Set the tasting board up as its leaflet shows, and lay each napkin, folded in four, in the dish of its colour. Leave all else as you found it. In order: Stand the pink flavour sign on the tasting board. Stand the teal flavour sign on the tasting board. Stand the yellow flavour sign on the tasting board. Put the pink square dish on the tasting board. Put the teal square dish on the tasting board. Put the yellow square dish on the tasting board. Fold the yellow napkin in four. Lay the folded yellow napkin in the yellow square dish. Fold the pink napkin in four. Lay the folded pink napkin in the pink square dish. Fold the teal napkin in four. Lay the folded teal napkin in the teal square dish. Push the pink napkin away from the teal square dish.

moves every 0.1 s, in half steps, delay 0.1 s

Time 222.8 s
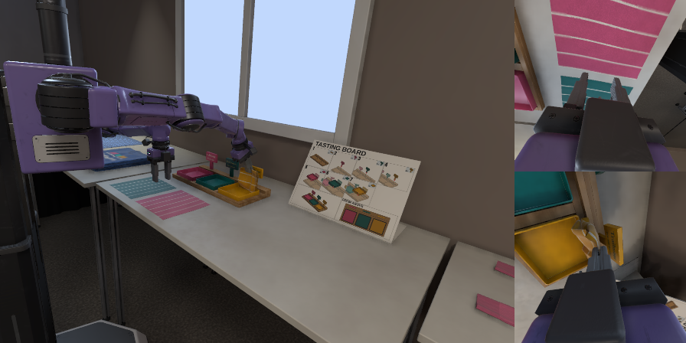C517 R495593548532588537558452566002e448525452 L407602522500600500433500425044e334557563

R498500500
hold
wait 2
R500504498
R497508497
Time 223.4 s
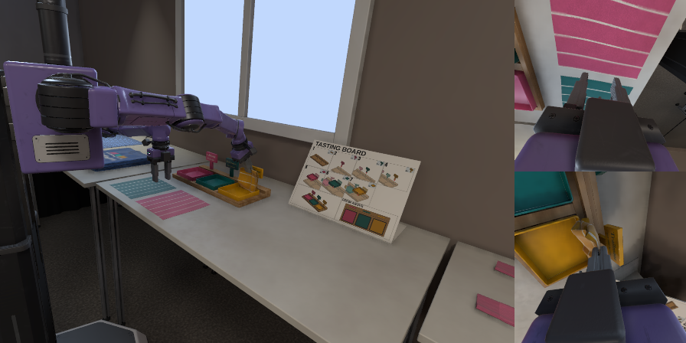C517 R495594548532588537558452566002e448525452 L407602522500600500433500425044e334557563

R494514491
R493516487e521500483
R488516480498500500500e526494480
R483514477497498503500e526490478
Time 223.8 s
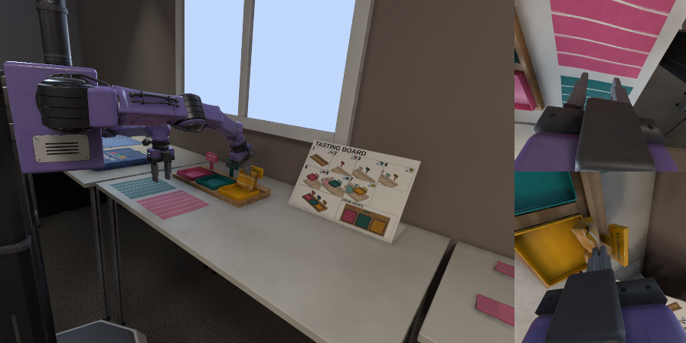C517 R494596547532588537558452566002e449525451 L407602522500600500433500425044e334557563

R482514473495498503500
R480516474495500505500
R480518476495500505500
R481520477493500506500
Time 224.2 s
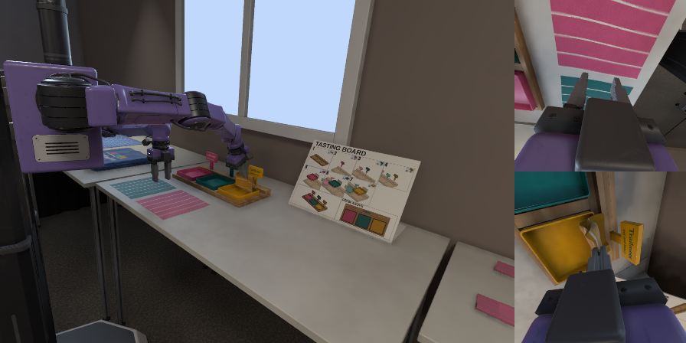C517 R491598543530589535558454567002e454523447 L407602522500600500433500425044e334557563

R481520477493500506500
R479522478493500506500
R480524476493500506500
R481524477493500506500
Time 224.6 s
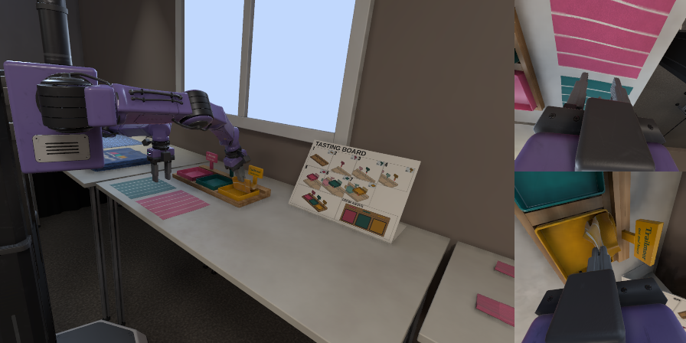C517 R487602539527591531560459569002e455522446 L407602522500600500433500425044e334557563

R481526477493500506500
R479526480493500506500
R481526477493500506500
R480526476493500506500
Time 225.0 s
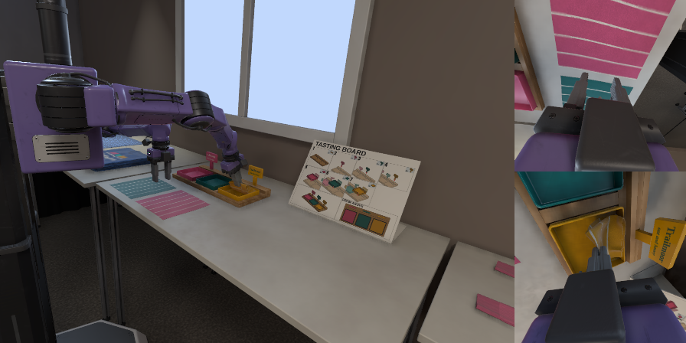C517 R485606535524593528561463570002e456522444 L407602522500600500433500425044e334557563

R480524476493500506500
R480524476493500506500
R481522479493500506500
R484522481493500506500
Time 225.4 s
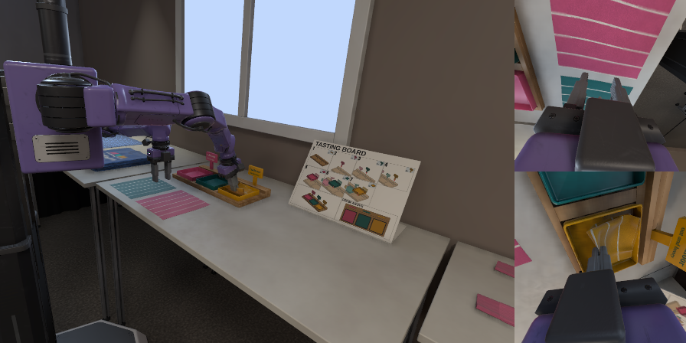C517 R481611531521595524562468572002e457522443 L407602522500600500433500425044e334557563

R487518486495500505500
R492514490
R497508495498500502500
hold
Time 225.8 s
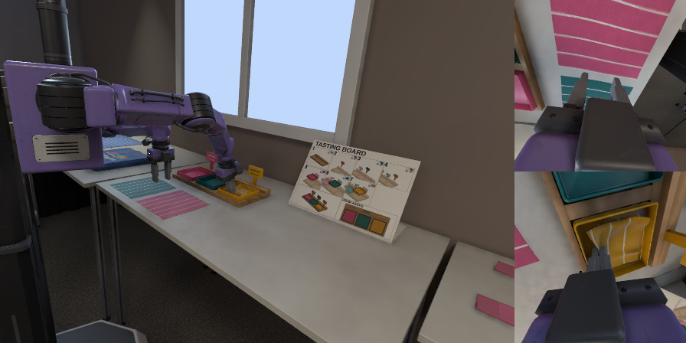C517 R479614529518596521563472572002e457523443 L407602522500600500433500425044e334557563

hold
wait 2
R498502498498498502500
R498502498495498503500
R497502497491500508500
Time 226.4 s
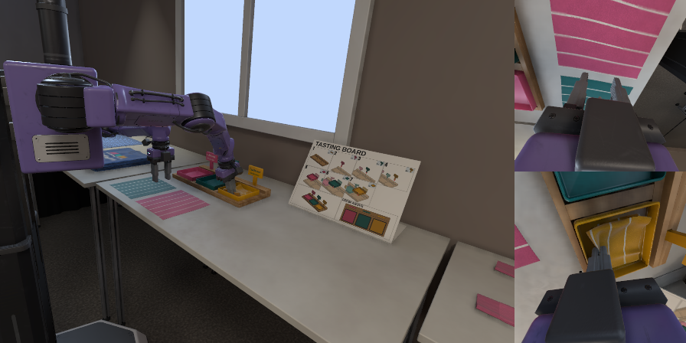C517 R479614529518596521563473572002e457524443 L407602522500600500433500425044e334557563

R495502495488500509500
R495504495488500511500
R495504495491500508500
R497504497495500505500
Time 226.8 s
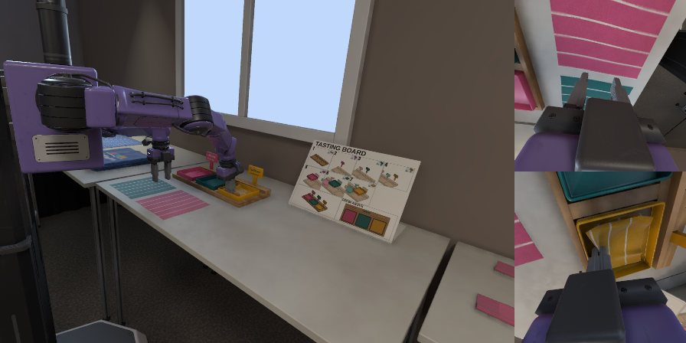C517 R478614528513598515564480574002e456526445 L406602522500600500433500425044e334557563

hold
hold
hold
R500502500498500500514
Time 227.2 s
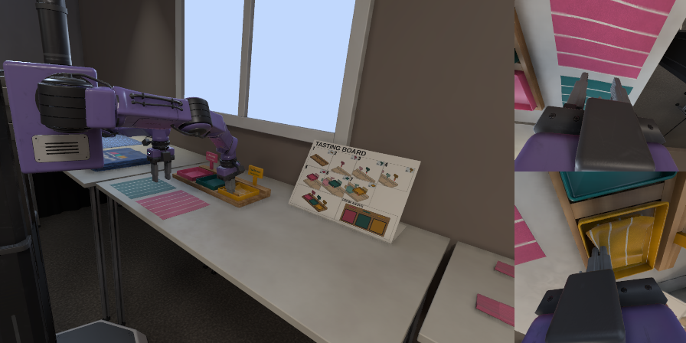C517 R478614528511598514565482574002e455526445 L406602522500600500433500425044e334557563

R500502500500500500505
hold
hold
R500500500500500500506
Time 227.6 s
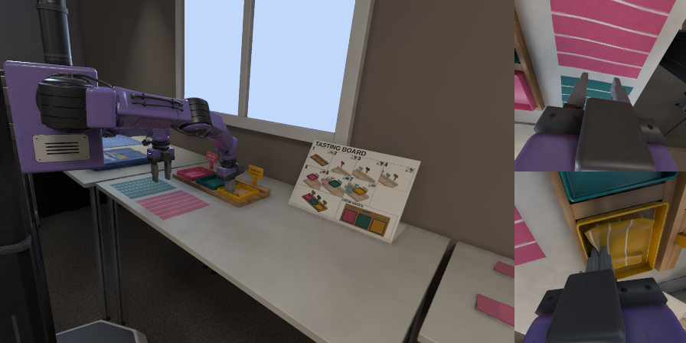C517 R477615528511598514565483574005e455527445 L407602522500600500433500425044e334557563

hold
R500500500
hold
hold
R500496498
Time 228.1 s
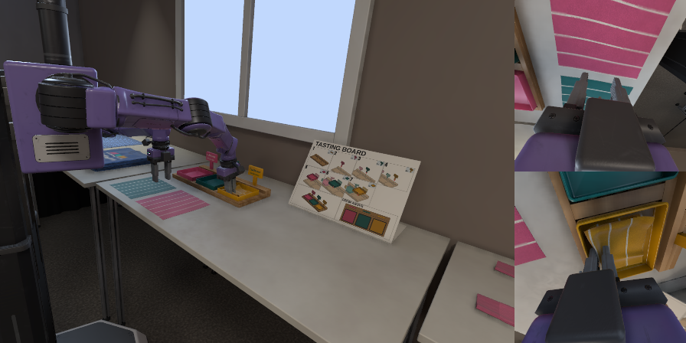C517 R477615528511598513565483574011e455527445 L407602522500600500433500425044e334557563

R500490498
R498480498
R497472497500500500505e512484491
R492466493498500500500e513478485
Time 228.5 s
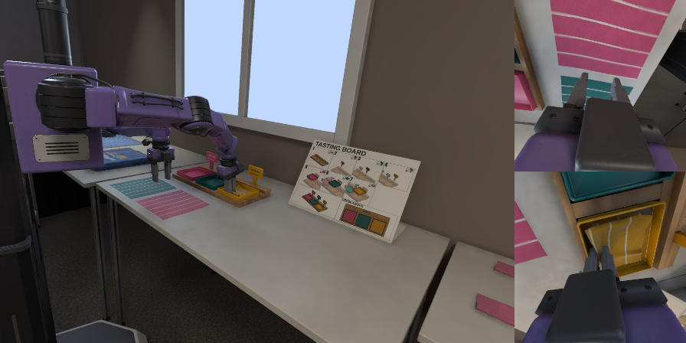C517 R477613527511598514565483574011e456526445 L407602522500600500433500425044e334557563

R489464488498500500504
R489460486
R486460483498500500505
R486460483497500503500
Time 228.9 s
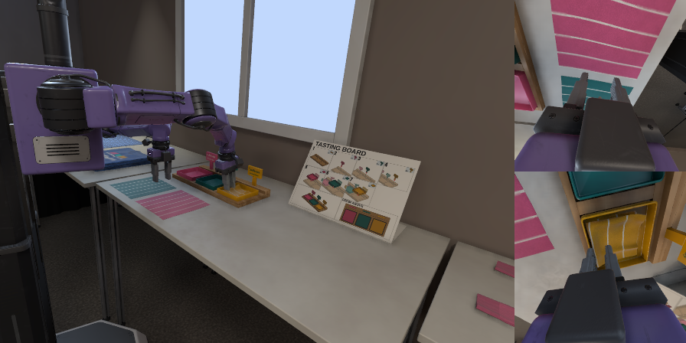C517 R476606526511599513565483574025e458521442 L407602522500600500433500425044e334558563

R486460484497500503503
R489464488
R492468490498500502500
R492474491498500502500
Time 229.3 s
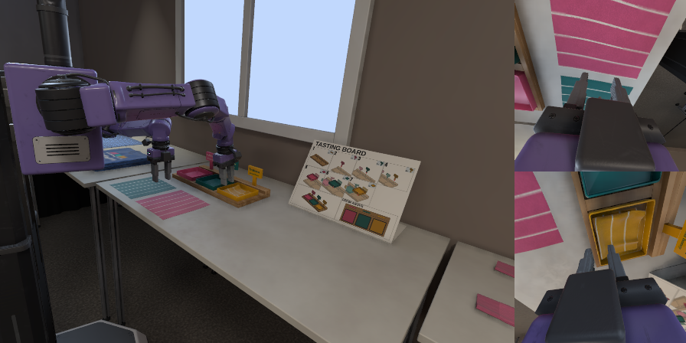C517 R474600523510599512565485575028e460515440 L407602522500600500433500425044e334558563

R494480493
hold
R500496498498500500505
hold
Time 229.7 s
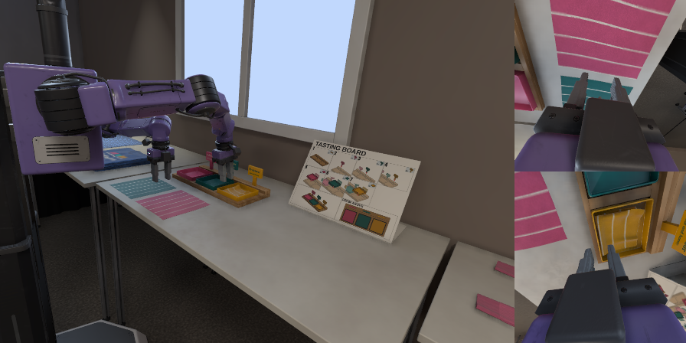C517 R473596522509599511565486575028e461512438 L407602522500600500433500425044e334558563

R498500500500500500497
hold
hold
hold
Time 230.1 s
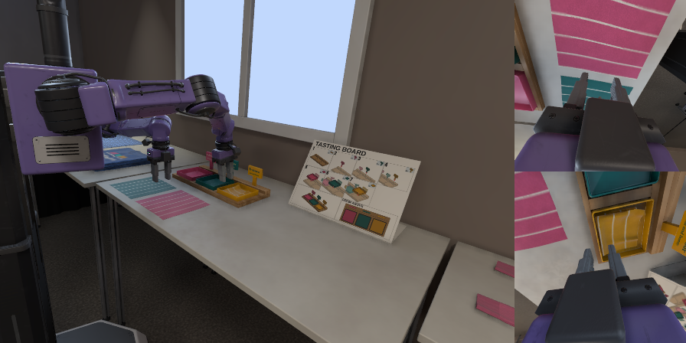C517 R472596522509599511565486575030e461512438 L407602522500600500433500425044e334558563

hold
R490502492498500502500 L498504500
R478506482497500503504 L498508498
R458510466495500503500e511490483 L496514499
R441514453493500506504e512484479 L498518498
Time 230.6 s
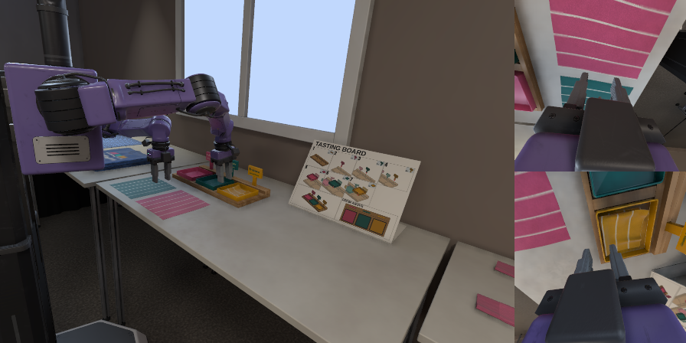C517 R471597521508599510565487575034e461511438 L406603522500600500433500425044e334558563

R426518440491500506500e513480475 L498522500
R418520432491502508503e511478477 L500526500
R413520428491502508500e510478478 L498528500
R415518428491502508503e508478480 L498528498
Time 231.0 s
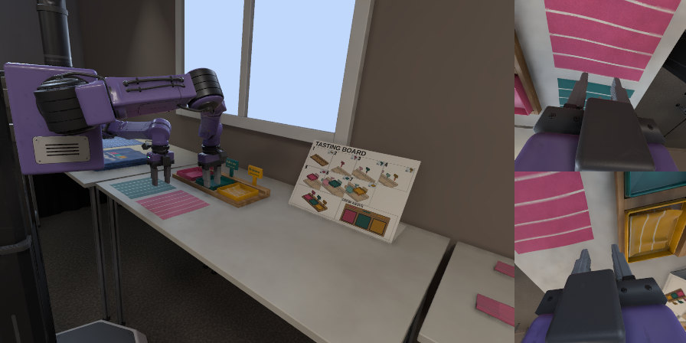C517 R458600511505600506566492575041e463508434 L406607522500600500433500425044e333559562

R420528431491500508500e505486487 L496528501
R425538436491500508500e503496495 L498528500
R437556444e501512504 L498528502
R449566452e500522508 L500524500
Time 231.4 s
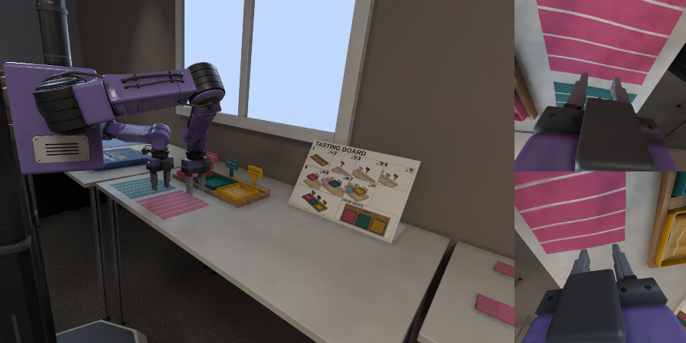C517 R446604501501600502566498575044e464505431 L406611522500600500433500425044e332560561

R465560462e500524508 L500518500
R478546474e501518504 L502512500
R489524486
R496512493
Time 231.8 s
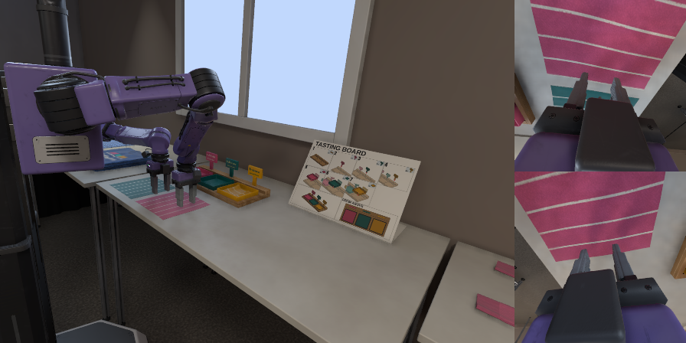C517 R438615494500600500566500575044e464508432 L406615522500600500433500425044e331562560

hold
hold
L500500498
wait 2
R500500500 L500504500
R500504500 L500508500
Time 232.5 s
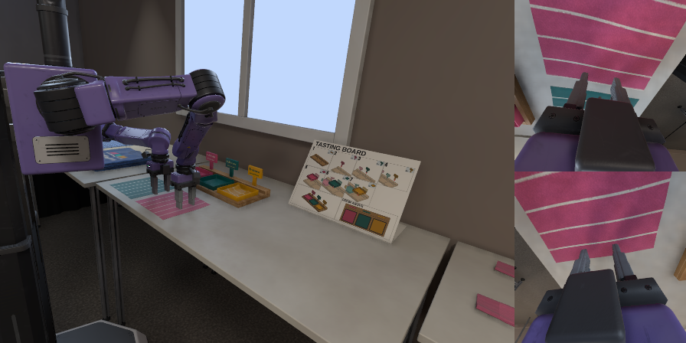C517 R438616493500600500566500575044e464509432 L406615521500600500433500425044e331562560

R502508502 L502514500
R502514502 L502518502
R502516502 L502522502
R504516501 L503522503
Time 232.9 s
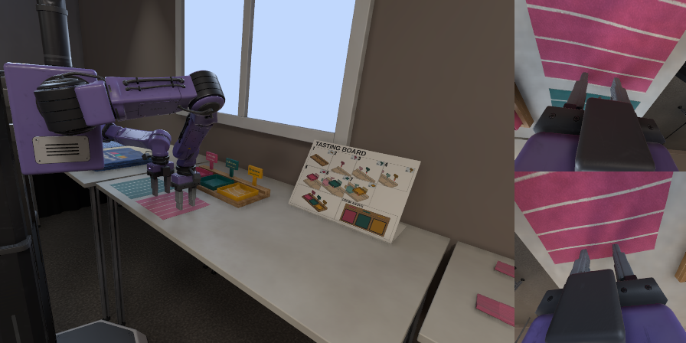C517 R438617493500600500566500575044e464510433 L406618522500600500433500425044e331563560

R504514501 L502518502
L502512502
hold
R500502502
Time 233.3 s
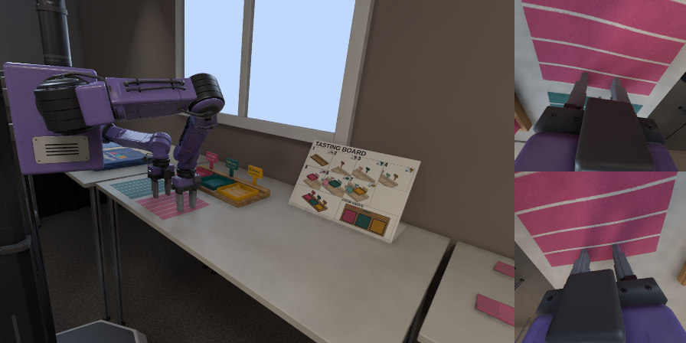C517 R439619493500600500566500575044e464511433 L406620522500600500433500425044e331564559

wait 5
R502500502
hold
hold
R502502502
R502504500
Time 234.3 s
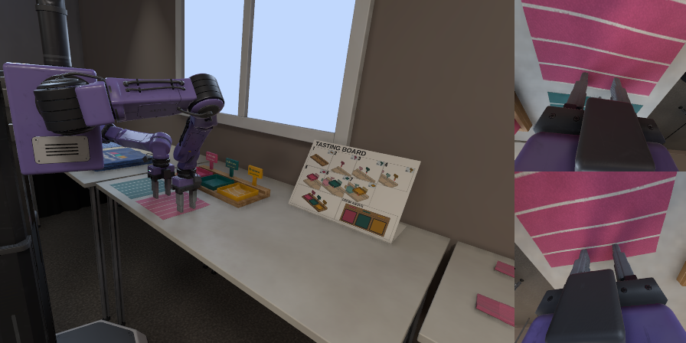C517 R439619494500600500566500575044e464512433 L406620522500600500433500425044e331564559

hold
hold
hold
R500502502500500500490 L500508500500500500490
R500500502500500500490 L502508500500500500490
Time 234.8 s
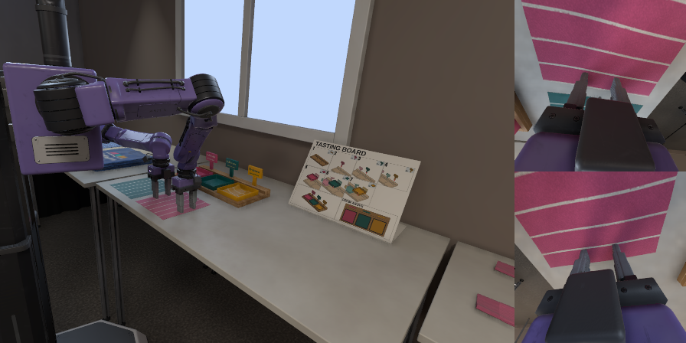C517 R439620493500600500566500575044e464512433 L406620522500600500433500425044e331564559

hold
R500500502500500500503
R500500502500500500494 L500508500500500500494
R500500500 L500506500
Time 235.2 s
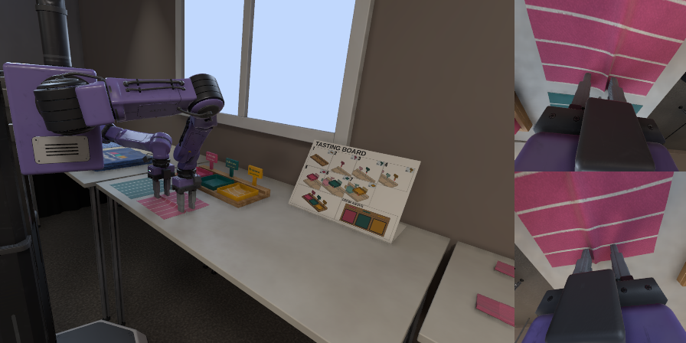C517 R439620494500600500566500575037e464512434 L406620522500600500433500425034e332564559

R500500500
hold
hold
R500500500500500500493 L500506500500500500492
